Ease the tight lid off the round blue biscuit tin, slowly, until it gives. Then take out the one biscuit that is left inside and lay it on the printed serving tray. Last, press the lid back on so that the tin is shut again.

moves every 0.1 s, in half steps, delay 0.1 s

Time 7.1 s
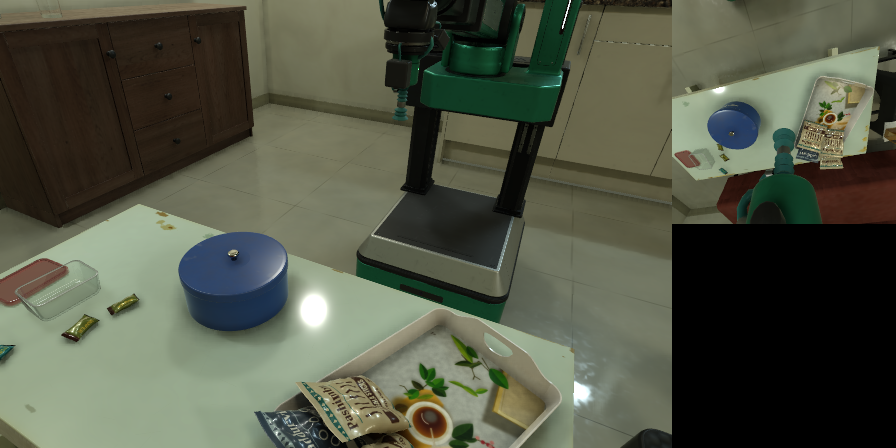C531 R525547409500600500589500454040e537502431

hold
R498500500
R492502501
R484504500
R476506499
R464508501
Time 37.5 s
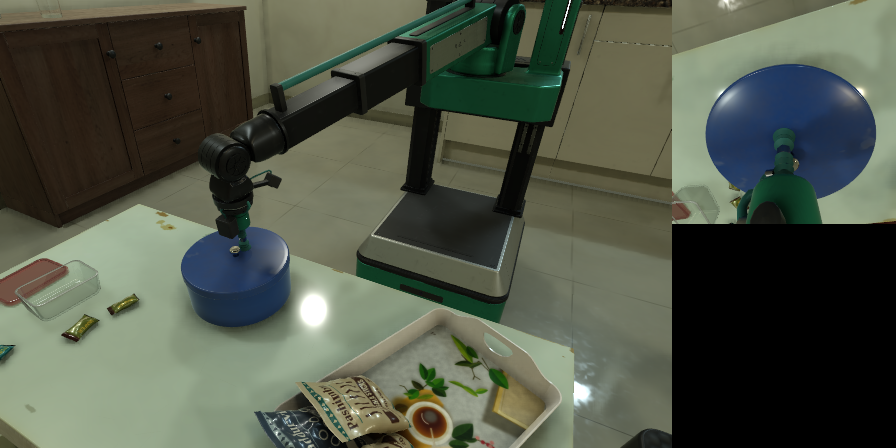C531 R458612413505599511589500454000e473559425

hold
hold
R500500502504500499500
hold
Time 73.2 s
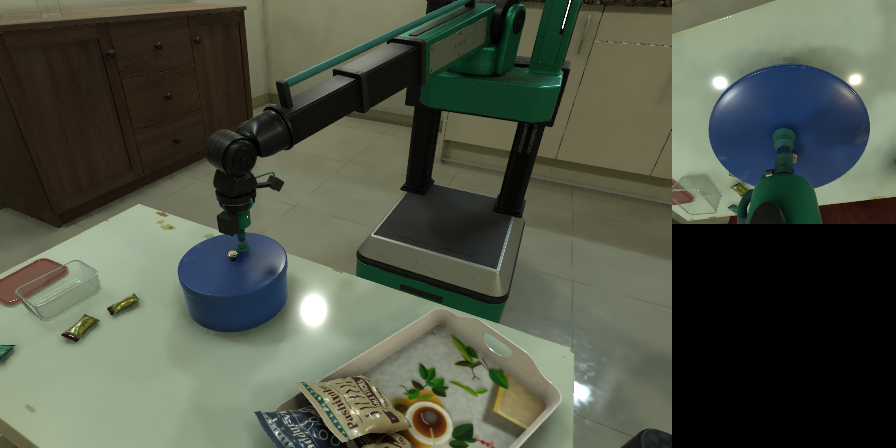C531 R457612411500600500589500454040e475558428

R500514498
R500510498
R500508498
hold
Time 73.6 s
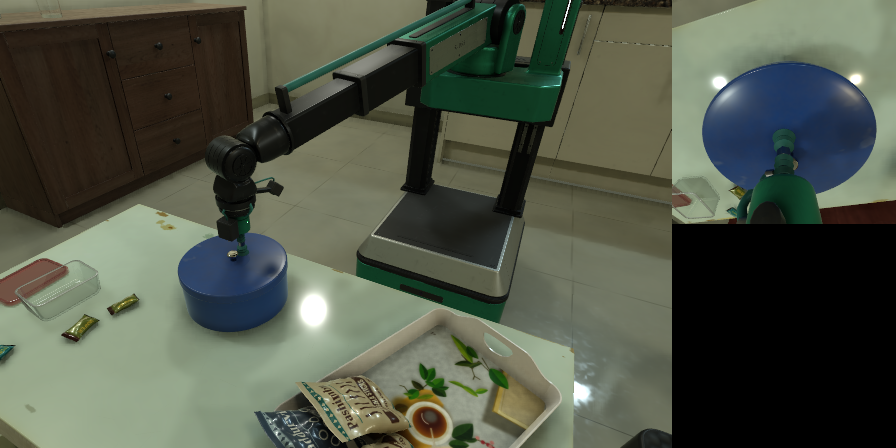C531 R457614411500600500589500454000e474560428

R500508500
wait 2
R500512498
R500516498
R500518498
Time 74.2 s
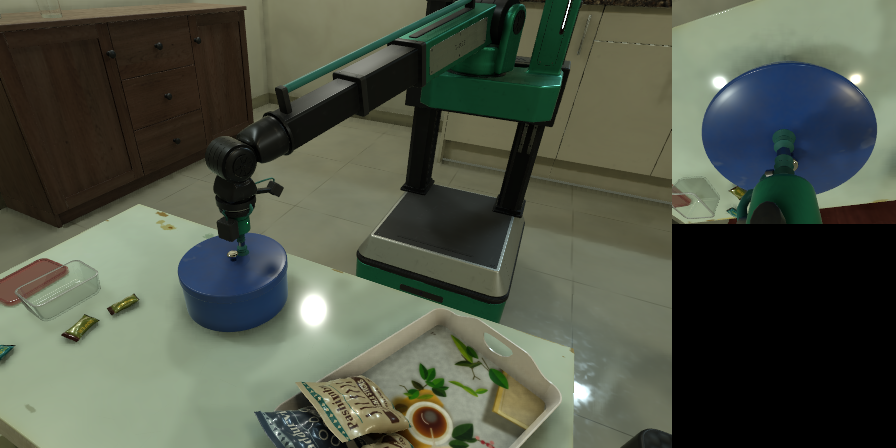C531 R457614411500600500589500454000e474561428

R500520498
R500520498
R500510498
R500470500
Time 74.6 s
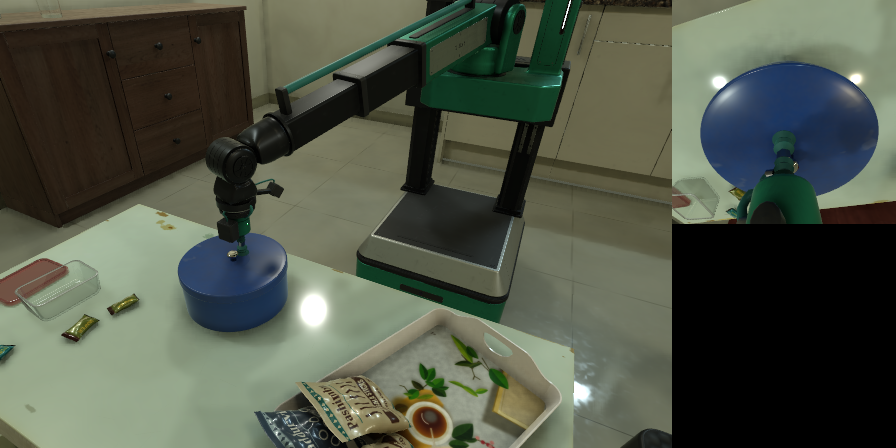C531 R457615411500600500589500454000e474561428

R500428500
R500434500
R500470500
hold
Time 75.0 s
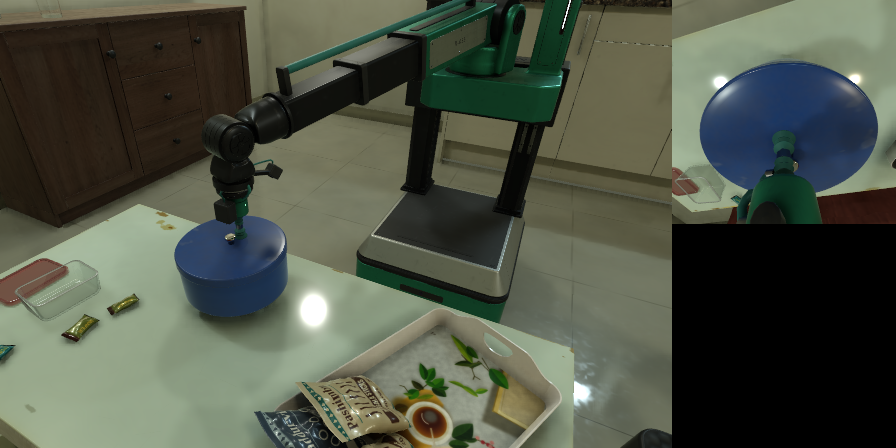C531 R457605411500600501589500454000e474553428

hold
R500496500498500500500
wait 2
R500498500
R500502500498500502500
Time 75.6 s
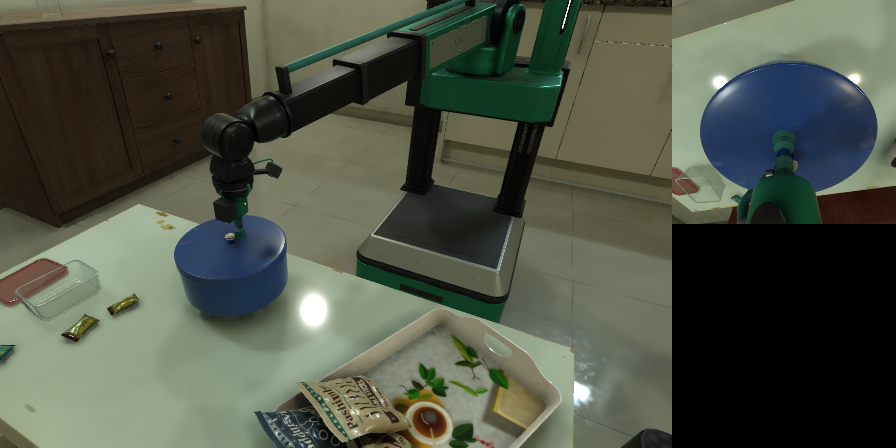C531 R457605411500600500589500454000e474552428

R500504500
R500506500
R500508500496500501500
R500510500
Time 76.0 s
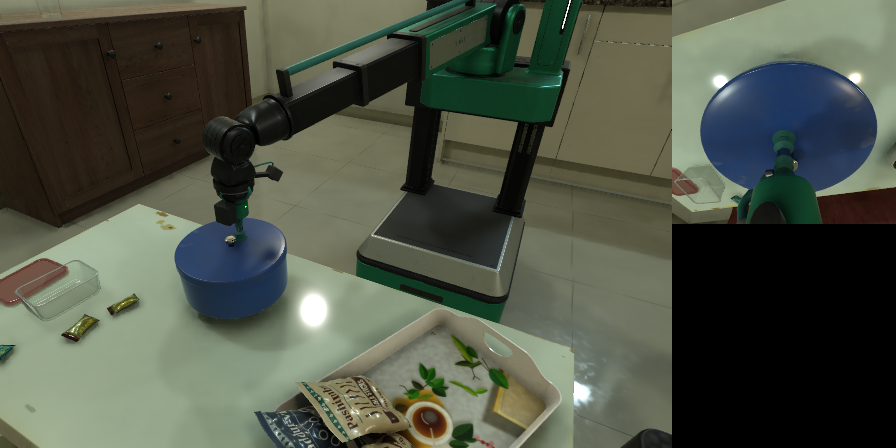C531 R457606411500600500589500454000e475553428

R500510500
R500510500498500502500
R500510502496500502500
R500510502
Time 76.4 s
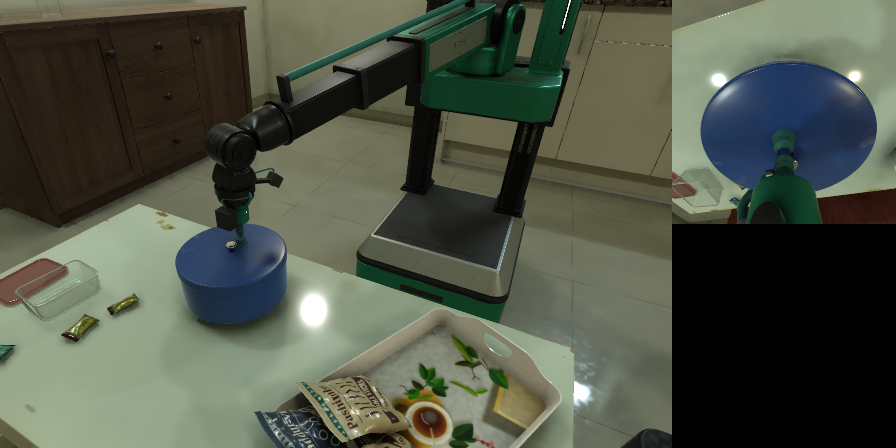C531 R457609411499600498589500454000e475556429

R500508500
R500506500498500502500
R502504500
R502502500
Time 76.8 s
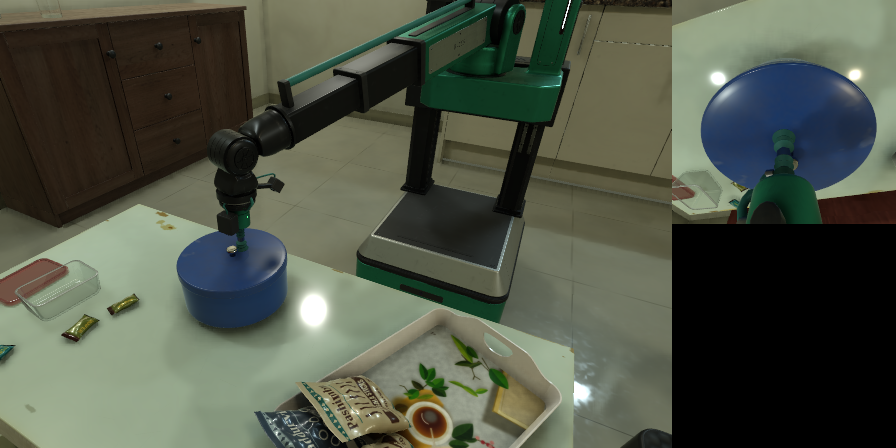C531 R457612411498600497589500454000e475558429

R500500500498500500500
hold
hold
hold
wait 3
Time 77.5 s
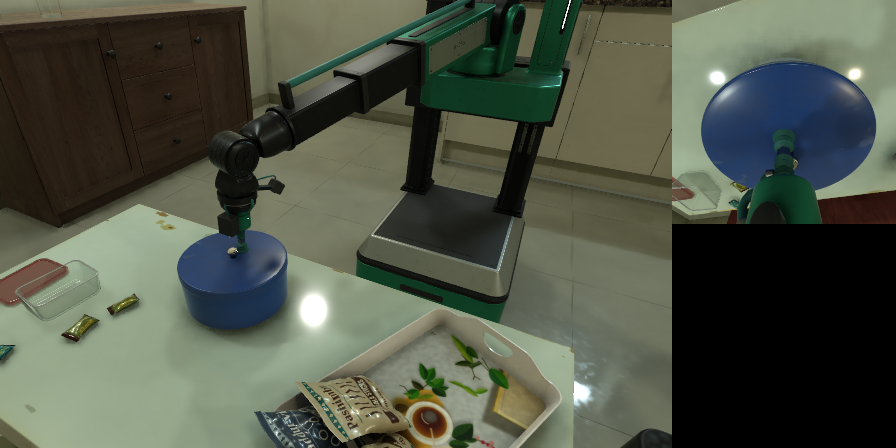C531 R457613411498600496589500454000e475559430

hold
hold
hold
hold
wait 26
